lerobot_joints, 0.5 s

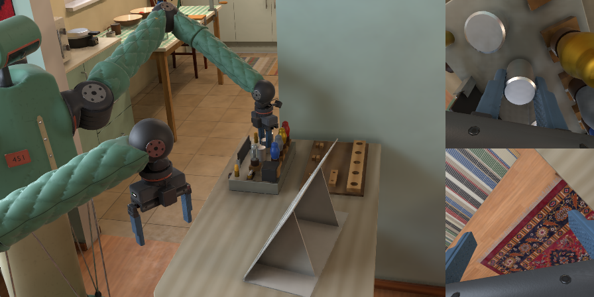R joints 89 17 -70 88 -92 110 -110, 797 68 330, 0 0 -100, 0 100 0, 110. L joints 54 126 -84 115 99 -60 -108, 267 831 85, 0 0 -100, 99 -10 0, 32. Torso joints 580. Base. Camera 1647 -378 972, -73 53 -44, 62 78 -8
{"right_j1.pos": 89.1, "right_j2.pos": 17.1, "right_j3.pos": -69.7, "right_j4.pos": 88.0, "right_j5.pos": -91.9, "right_j6.pos": 109.8, "right_j7.pos": -109.6, "right_grip.pos": 100, "left_j1.pos": 54.1, "left_j2.pos": 125.8, "left_j3.pos": -83.7, "left_j4.pos": 115.5, "left_j5.pos": 99.5, "left_j6.pos": -60.0, "left_j7.pos": -107.6, "left_grip.pos": 30, "t1.pos": 579.7, "forward.pos": 0.0, "left.pos": 0.0, "turn_left.pos": 0.0}

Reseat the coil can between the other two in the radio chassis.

{"right_j1.pos": 89.1, "right_j2.pos": 17.1, "right_j3.pos": -69.7, "right_j4.pos": 88.0, "right_j5.pos": -91.9, "right_j6.pos": 109.8, "right_j7.pos": -109.6, "right_grip.pos": 100, "left_j1.pos": 55.0, "left_j2.pos": 127.5, "left_j3.pos": -81.0, "left_j4.pos": 115.9, "left_j5.pos": 101.1, "left_j6.pos": -63.4, "left_j7.pos": -108.4, "left_grip.pos": 21, "t1.pos": 579.1, "forward.pos": 0.0, "left.pos": 0.0, "turn_left.pos": 0.0}
